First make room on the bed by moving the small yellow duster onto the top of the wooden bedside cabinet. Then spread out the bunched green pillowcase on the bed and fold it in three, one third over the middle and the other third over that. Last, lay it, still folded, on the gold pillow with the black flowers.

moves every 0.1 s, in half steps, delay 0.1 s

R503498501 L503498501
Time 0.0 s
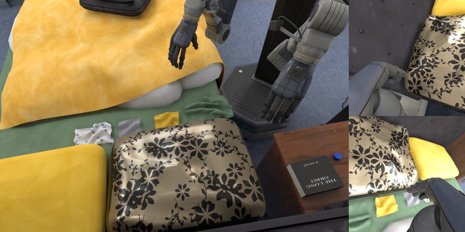C560 R495664410500600500439500420096t515488623i521606624m504606625r487607622l472604602e530680460 L557643338500600500561500580096t515512623i521394624m504394625r487393622l472396602e581657393

Lm500502500
Li498500500m500519499r500511501l500502501
Li496500500m500544485r500542494l502524507
L501500502i495500500m501554462r502563467l506554496
Lm502539457r503549448l507560468
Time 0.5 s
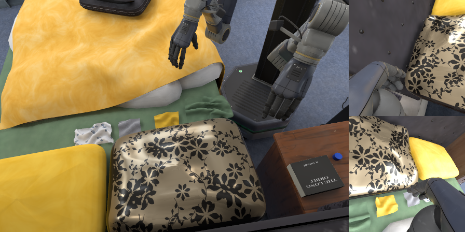C560 R495664410500600500439500420096t515488623i521606624m504606625r487607622l472604602e530680460 L557643338500600500561500580080t515512623i517394624m505441608r488440612l474426609e581657393

Li498500500m502516471r502521458l505536455
Ll501510466
Lm500501494l500499485
Lm500500495r500500498
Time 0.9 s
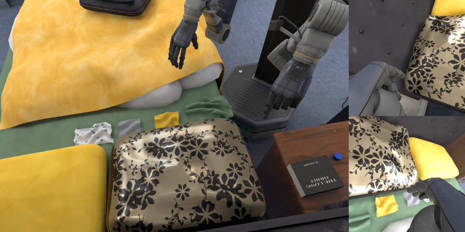C560 R495664410500600500439500420096t515488623i521606624m504606625r487607622l472604602e530680460 L557643338500600500561500580072t515512623i515395624m506457578r490461570l478462562e581657393

Rm500498500 Lr500500498l500499497
Ri498500500m500481499r500489501l500498501 Lr500500498
Ri496500500m500456485r500458494l502476507 Lr500500498
Ri495500500m502446462r502437467l506446496
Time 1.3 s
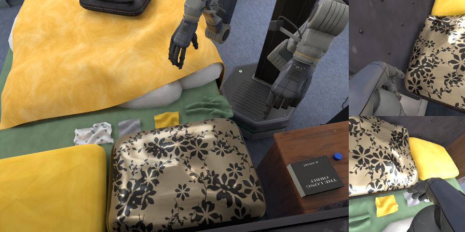C560 R495664410500600500439500420090t515488623i519605624m504582622r487588622l472596606e530680460 L557643338500600500561500580072t515512623i515394624m506456574r490461568l478461559e581657393

Rm502461457r503451448l507440468 Lr500499499l501500500
Ri498500500m502484471l505464455 Lr500499499
Rl501490466
Rm500499494l500501485
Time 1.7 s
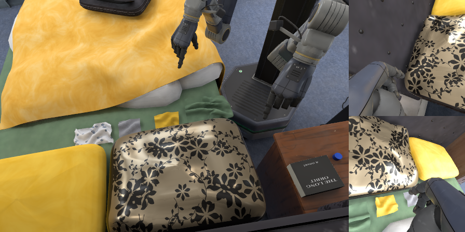C560 R495664410500600500439500420071t515488623i515605624m506544579r490539571l479538566e530680460 L557643338500600500561500580072t515512623i515394624m506456574r490460566l479461559e581657393

Rt500501500i500499500m500500495r500501495 Lt500499500i500501500
R493496505t500503501i500497501l500501497 L493502505500502500500t500497501i500503501
R482492509500502500500t500516504i500484504m500500497r500500496l501500497 L481506513500504500500t500485504i500515504m500500498r500500498l500500499
R465486514t500506502i500493502m500500499r500500499l500500499 L458512525500510500500t500495501i500504501m499500500r500500499l500501500
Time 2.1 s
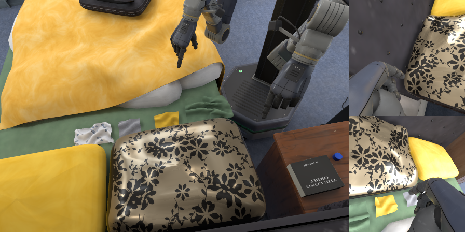C560 R493663410500600500439500421063t515493625i515600626m506544574r490540566l479539559e529679459 L555643339500600500562500579064t515507625i515400625m506456574r490460566l479461559e581658394

R446478521500504500500t500508501i500492501m500500499r500501498l500500499 L437516537500514500500t499500500m500500501l500500501
R431472526500506500500t500498498i500502498m500500501r500501500l500500501e449476494 L423522546500518500500t500500499i500498499m500500501r500500501l500500501
R425470528500506500500t500500499i500501499r500500501e434474512 L415524549499520503500
R425468528498506501500t500504498i500499499e434472517 L412526550499520503500
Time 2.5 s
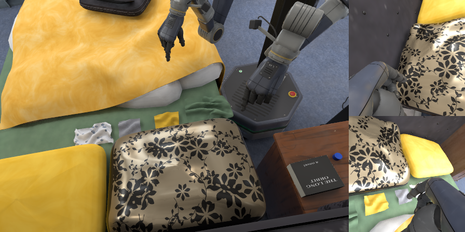C560 R478658415501600500436501423055t515498625i515595626m506543574r490540566l479539560e518674459 L538648348500600500572500570057t515503625i515406627m506456574r490460566l479461560e580659401

R425468528498506501500t499500500i500496500e444470509 L412526550500520500500t500497499i500497498
R425468528501506502500t500510501i500486500m500500498r500500498l500501498 L414524549500520500500t500497499i500503498
R425468528501506502500t500504500i500496500m501500500r499500500l500501500 L415524549499520503500t500496500i500496499
R425470528501506502500t500507499i500497500m500500501 L415526549499520503500t500494500i500491498
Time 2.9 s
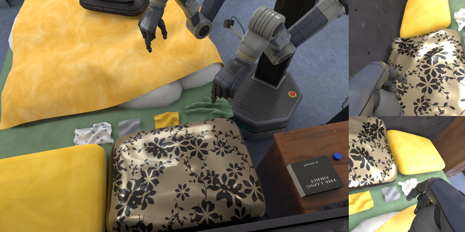C560 R461651422500600500433500426043t515506626i515584626m506544573r490540565l478539559e506667460 L518654358501600500581500558052t515499624i515408627m506456574r490460566l479461560e578659407

R427470528500506500500t500498500i500496500m500500501r500500501l500500501 L417530548501520502500t500493501i500499500
R428468530498506501500t500507500i500485499m500500498r500500498l501500498 L417534548501520502500t500486500i500513501m500500498r500500498l500500498
R425468528499506503500t500502500i500498500m499500500r501500500l501499500 L421540547501520502500t500496500i500507500m501500500r500499500l501500500
R427468528501506502500t500507499i500498500m500500501r500500501 L423544546501522502500t500498500i500506499m500500501r500500501
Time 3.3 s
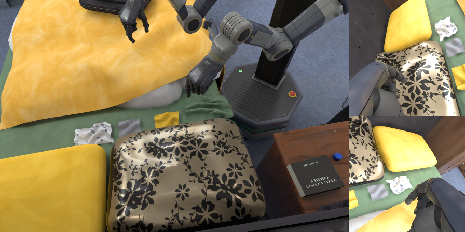C560 R444645428501600500430500429035t515510625i515576625m506543573r490540565l479539559e497658462 L499662369501600500589499545039t515488625i515412627m506456573r490460565l479461559e576657410

R429468527501506502500t500499500i500498500m500500501r500500501l500500501 L422546544499522503500t500499500i500505499m500500501r500500501l500500501e486484514
R438472524499506503500t501507499i501486498m500500498r500501498l500501499 L422548542499520503500i500508499
R453478518t500503500i499500500m500500501r500501500l500501500 L422548544499520503500t500497500i500503500
R472486512501502502500t499504499i499505500m500500501r500500501l500500501 L425546541499520503500t500497500i500505500
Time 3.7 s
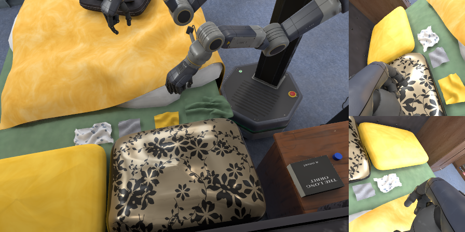C560 R430639433500600500427500432027t516515624i516570625m506543573r490541565l479540559e490649464 L481673379501600500595499530035t515487625i515418626m506456574r490460566l478461560e572652412

R489492506t499502500 L429544540501520502500i500505500
Rt500501500 L444536533501516502500t500501500i500501500
R502498499 L461524522499512503500t500492499i500508499m500500499r500500499l501500499
L481512511t499500500i500501500m499500500r500500499
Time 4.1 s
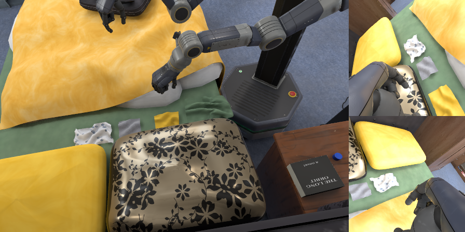C560 R428638433500600500427500432029t515516624i515577625m506543574r490540566l479539560e489648464 L468682386501600500598499517030t515484625i515423625m506456574r490460566l479461560e568643410

Lt500494499i500507499m500500499
L502498499501500502500t500502500i500497500m500500501r500500501
Ll500500501
hold
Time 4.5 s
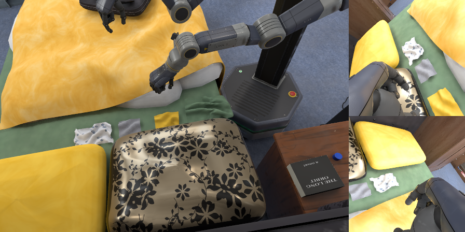C560 R428638433500600500427500432029t515516624i515577625m506543574r490540566l479539560e489648464 L467682387500600500599500517027t515482624i515424625m506456574r490460566l479461559e567643410

hold
hold
R507496502 L506496498
hold
hold
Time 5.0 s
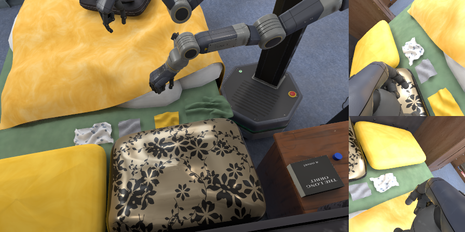C560 R428638434500600500427500432029t515516624i515577625m506543574r490540566l479539560e489648464 L467682386500600500599500517029t515483624i515423625m506456575r490460567l479461560e567643410

hold
hold
R502504499e498506501 L503504501e498504501
R502514499e498516501 L503514501e498514501
R503524501e500526500 L503526501e499524498
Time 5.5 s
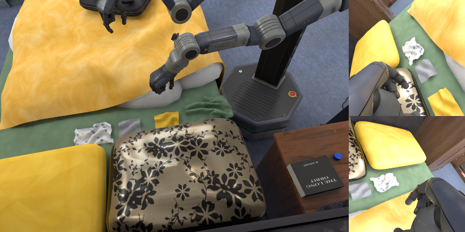C560 R428640433500600500427500432029t515516624i515577625m506543574r490540566l479539560e489650464 L467684387500600500599500517029t515483624i515423625m506456575r490460567l479461560e567645410

R503534501e500536500 L503534501e499532498
R503544501e503544501 L504544501e499540498
R502552499e504550501 L504552501e501542497
R504546499e503546501 L502546499e499540498
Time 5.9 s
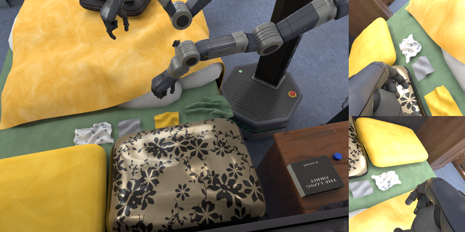C560 R428650433500600500427500432029t515516624i515577625m506543574r490540566l479539560e489660464 L467693387500600500599500517029t515483624i515423625m506456575r490460567l479461560e568654410

R504542501e500544500 L503544501e499540498
R503540501e500542500 L503540501e499540498
R503540501e500542500 L504540501e499540498
R503540501e500540500 L504538499e499538498
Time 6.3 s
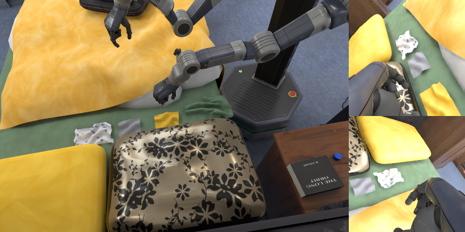C560 R428659433500600500427500432029t515516624i515577625m506543574r490540566l479539560e489667464 L467702387500600500599500517029t515483624i515423625m506456575r490460567l479461560e568661410

R504536501e499538498 L504538501e499536498
R504536499e500538500 L503538501e499536498
R502536499e498538501 L503536501e497536499
R503540501e500542500 L502540499e497538499
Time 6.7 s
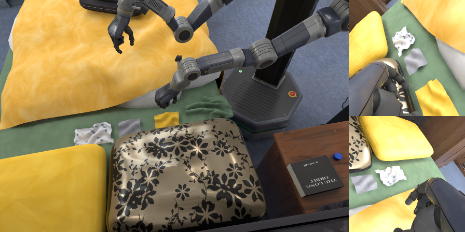C560 R428668433500600500427500432029t515516624i515577625m506543574r490540566l479539560e489678464 L468712387500600500599500517029t515483624i515423625m506456575r490460567l479461560e568672410

R503540501e499542498 L502540499e499540498
R503542501e500542500 L503540501e499542498
R502542499e500544500 L503540501e499540498
R502542499e500544500 L503542501e499540498
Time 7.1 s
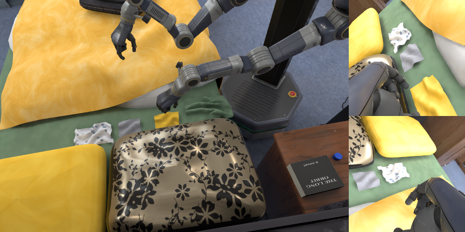C560 R428678433500600500427500432029t515516624i515577625m506543574r490540566l479539560e489688464 L467722387500600500599500517029t515483624i515423625m506456575r490460567l479461560e567682410

R503540501e500542500 L504542499e499540498
R503536501e500540500 L504538499e499538498
R503530501e497534499 L503530501e497536499
R502520499e495526498 L503520501e497530499
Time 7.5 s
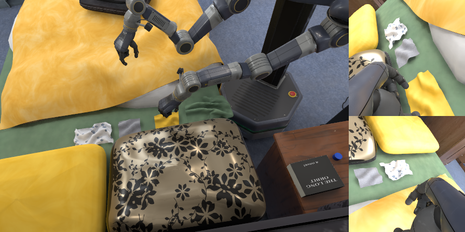C560 R428686434500600500427500432029t515516624i515577625m506543574r490540566l479539560e489695464 L468730386500600500599500517029t515483624i515423625m506456575r490460567l479461560e568689410

R502510499 L503508501
hold
R504498501
hold
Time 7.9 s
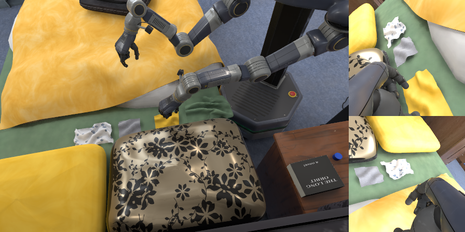C560 R428688433500600500427500432029t515516624i515577625m506543574r490540566l479539560e489698464 L468731387500600500599500517029t515483624i515423625m506456575r490460567l479461560e567693410

L502502499
hold
L502504499
L503512501
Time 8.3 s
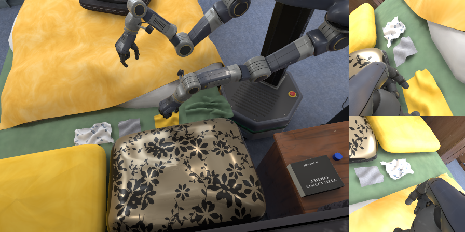C560 R429688433500600500427500432029t515516624i515577625m506543574r490540566l479539560e489698464 L467732387500600500599500517029t515483624i515423625m506456575r490460567l479461560e567693410

L501524502
L498534501
L500534500501500502500
L501526502
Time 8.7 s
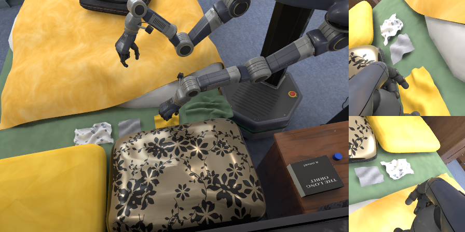C560 R428688433500600500427500432029t515516624i515577625m506543574r490540566l479539560e489698464 L467739387500600500599500517029t515483624i515423625m506456575r490460567l479461560e568694409

L501516502
hold
hold
hold
L504500501
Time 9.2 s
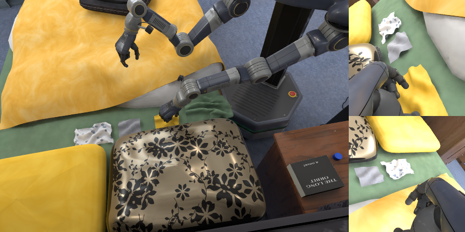C560 R429688433500600500427500432029t515516624i515577625m506543574r490540566l479539560e489698464 L467741387500600500599500517029t515483624i515423625m506456575r490460567l479461560e568694409

L503506501
L503508501
L502508499
L502508499
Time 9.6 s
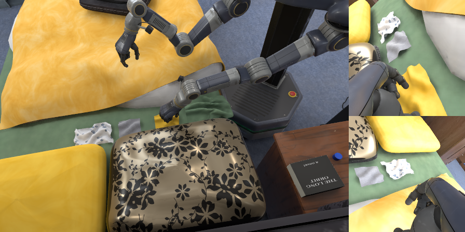C560 R428688433500600500427500432029t515516624i515577625m506543574r490540566l479539560e489698464 L467742387500600500599500517029t515483624i515423625m506456575r490460567l479461560e568694409

L502508499
L503508501
L503508501
L503510501
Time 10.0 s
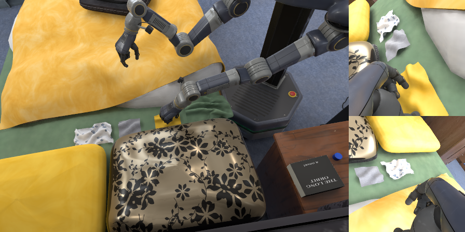C560 R428688433500600500427500432029t515516624i515577625m506543574r490540566l479539560e489698464 L467744387500600500599500517029t515483624i515423625m506456575r490460567l479461560e568694409

L502510499
L504508499
L502506499
L503508501
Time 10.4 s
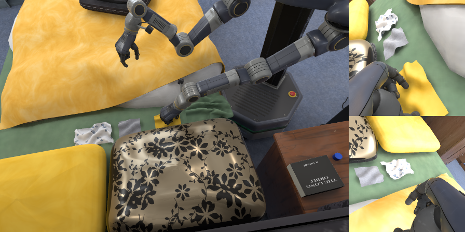C560 R428688433500600500427500432029t515516624i515577625m506543574r490540566l479539560e489698464 L467747387500600500599500517029t515483624i515423625m506456575r490460567l479461560e568694409

L503508501
L504512501
L504516501
L503498501
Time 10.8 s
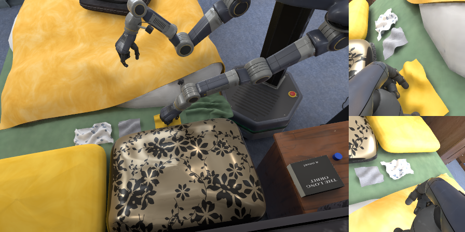C560 R429688434500600500427500432029t515516624i515577625m506543574r490540566l479539560e489698464 L466748387499600500599501517030t515484624i515423625m506456575r490460567l479461560e568693408

L504498501
Li499500500
hold
hold
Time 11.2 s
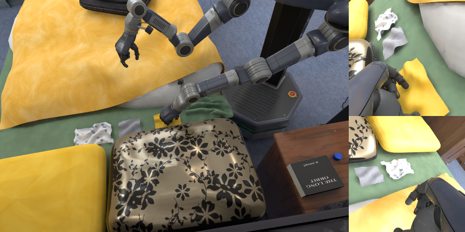C560 R428688433500600500427500432029t515516624i515577625m506543574r490540566l479539560e489698464 L466748387500600500599500517029t515484624i515422625m506456575r490460567l479461560e568693408

hold
L504500501t500496500i501504500
L504502501t500495500i501505500
L504504501i500505500
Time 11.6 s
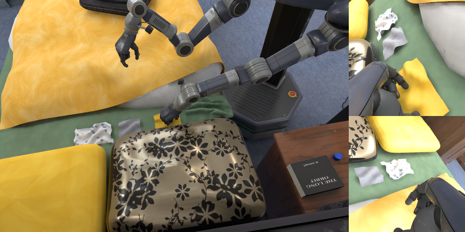C560 R429688433500600500427500432029t515516624i515577625m506543574r490540566l479539560e489698464 L466748387500600500599500517027t515482624i515425625m506456575r490460567l479461560e568694408

L503506501t500495500i500504500
Li500504500
Lt500499500i500504500
Li500504500
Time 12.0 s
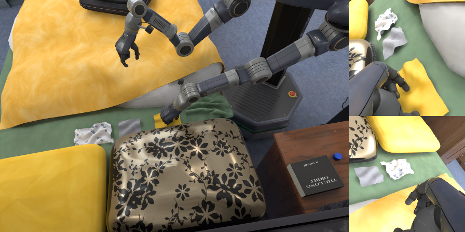C560 R429688433500600500427500432029t515516624i515577625m506543574r490540566l479539560e489698464 L466748387500600500599500517025t515483625i515430625m506456575r490460567l479461560e568693408

Li499505500
Li500505500
Li500506500
Li500506500
L506508500i500507500
Li501508499
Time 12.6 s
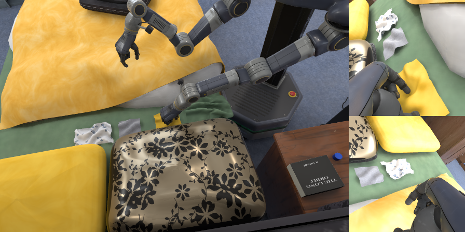C560 R429688434500600500427500432029t515516624i515577625m506543574r490540566l479539560e489698464 L466748387499600500599501517022t515482624i515434626m506456575r490460567l479461560e568694408

Li501509499
Li501509499
Li501507500
Li501508499
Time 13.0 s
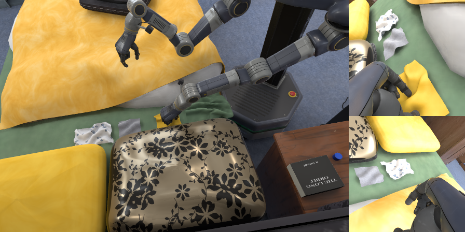C560 R429688433500600500427500432029t515516624i515577625m506543574r490540566l479539560e489698464 L466748387499600500599501517018t515482624i515440626m506456575r490460567l479461560e568694408

L507510502
Lt501491499i502510497m500500499r500500499l500500499
Lt501484497i503515494m500500497r500500497l500500497
Lt501479496i503517493l501500497
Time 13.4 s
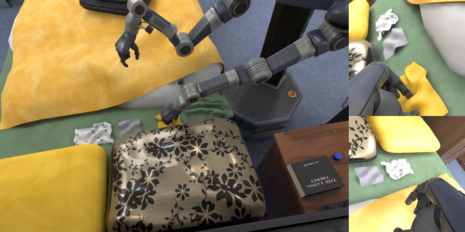C560 R429688433500600500427500432029t515516624i515577625m506543574r490540566l479539560e489698464 L467748387499600500599501517008t515478624i518453623m506456573r490460565l479461559e568694408

Li502511495m500500497r500500497
Lm500500497r500500497l501499497
Lt501487497i500507497m500500497r500500497
Lt501486497i499508497m500500497r500500497l500500498
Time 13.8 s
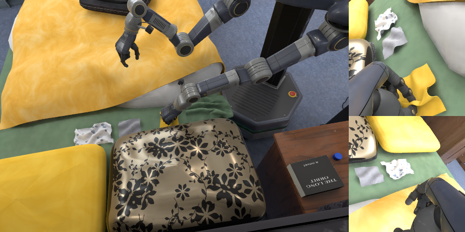C560 R429688433500600500427500432029t515516624i515577625m506543574r490540566l479539560e489698464 L467748387500600500599500517000t515471623i521458622m506456569r490460561l479460555e568693408

Lm500500497r500500497l500500498
Lt502484496i500509496m500500497l500500498
L504506501t502481495i501511494m500500497r500499498l500499498
R502490499e500492500 L504500501i501511494m500500497r500499498e499492498
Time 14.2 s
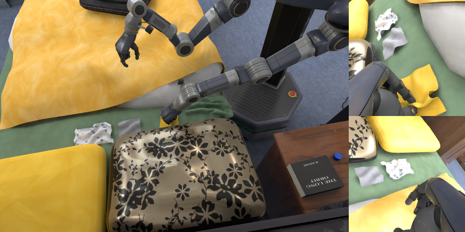C560 R429688434500600500427500432029t515516624i515577625m506543574r490540566l479539560e489698464 L466748387500600500599500517000t514471624i518459622m506456565r490460558l479460553e568693408

R502478499e500478500 L504486501m500499498l500499499e499478498
R503462501e500464500 L504468499t502481495m500499498r499499499l500499499e499464498
R503450501e497456499 L502450499e499456498
R503444501e496452499 L503444501t502481494r500499499e498456501
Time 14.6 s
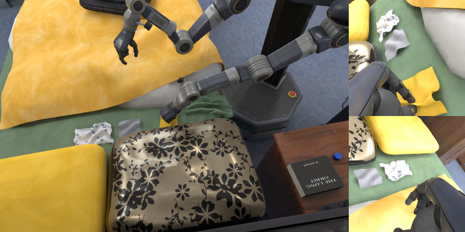C560 R428681433500600500427500432029t515516624i515577625m506543574r490540566l479539560e488691464 L466742387500600500599500517000t514470624i519457623m506455563r490459557l478459551e568687408

R503452501e497456499 L503450501r500498499e498456501
R503458501e500460500 L504456501e499456498
R502458499e500460500 L504456501e499454496
R502456499e500458500 L503456501e499452496
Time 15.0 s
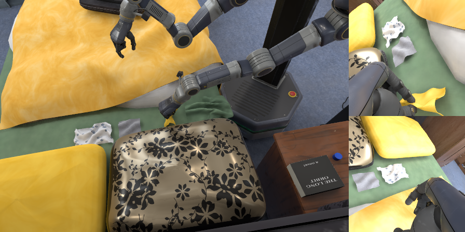C560 R428672433500600500427500432029t515516624i515577625m506543574r490540566l479539560e488684464 L467733387500600500599500517000t514470624i519457623m506455563r490457556l478458551e568681409

R504456501e500460500 L503458501e497452497
R504458501e502460499 L502458499e497454499
R503464501e502464499 L504464501e497456499
R502478499e504474501 L504476501e499462496
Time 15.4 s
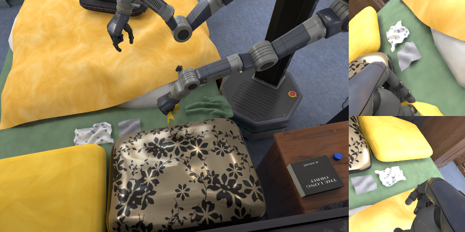C560 R429662434500600500427500432029t515516624i515577625m506543574r490540566l479539560e488672464 L466723387500600500599500517000t514470624i519457623m506455563r490457556l478458551e568669409

hold
hold
hold
R503494501
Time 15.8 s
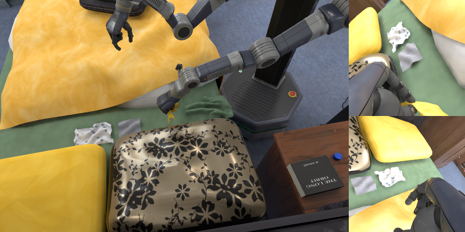C560 R428661433500600500427500432029t515516624i515577625m506543574r490540566l479539560e489671464 L467722387500600500599500517000t514470624i519457623m506455563r490457556l478458551e568667408

hold
hold
hold
hold
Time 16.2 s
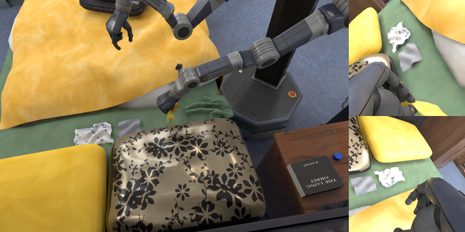C560 R428661433500600500427500432029t515516624i515577625m506543574r490540566l479539560e489671464 L467722387500600500599500517000t514470624i519457623m506455563r490457556l478458551e568667408

hold
hold
hold
hold
hold
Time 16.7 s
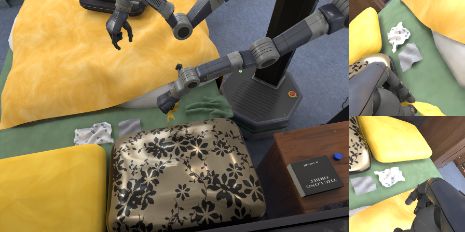C560 R428661433500600500427500432029t515516624i515577625m506543574r490540566l479539560e489671464 L467722387500600500599500517000t514470624i519457623m506455563r490457556l478458551e568667408

hold
hold
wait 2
L517490505
L532482508501500502500
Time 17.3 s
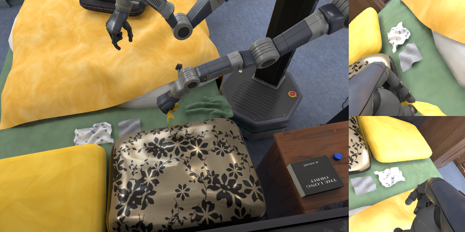C560 R428661433500600500427500432029t515516624i515577625m506543574r490540566l479539560e489671464 L467722387500600500599500517000t514470624i519457623m506455563r490457556l478458551e569669409

L551478514499498504500
L565472515
L578466517499498503500
L589460518499498504500
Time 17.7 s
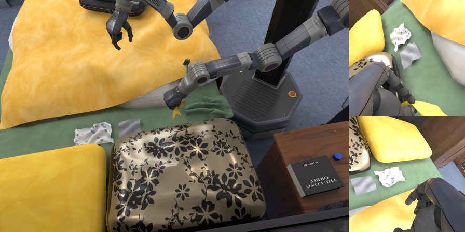C560 R429661434500600500427500432029t515516624i515577625m506543574r490540566l479539560e489671464 L478716389497600499598503518000t514470624i519457623m506455563r490457556l478458551e580685416

L596458521499498504500
L596458521499498504500
L598464512499496504500
L598474502501494502500
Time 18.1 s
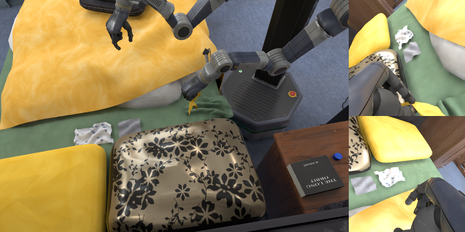C560 R429661433500600500427500432029t515516624i515577625m506543574r490540566l479539560e489671464 L496708393492600498598508520000t514470624i519457623m506455563r490457556l478458551e591695419

L600482490500492500500
L603490479500490500500
L602496471501488502500
L603498468501486502500
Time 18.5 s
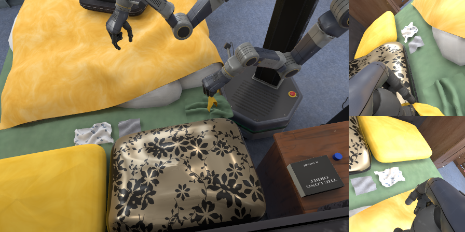C560 R428661433500600500427500432029t515516624i515577625m506543574r490540566l479539560e489671464 L520704391489599497596511527000t514470624i519457623m506455563r490457556l478458551e609705420

L604498470500486500500
L604500470498486501500
L601500469498488501500
L601500467501488502500
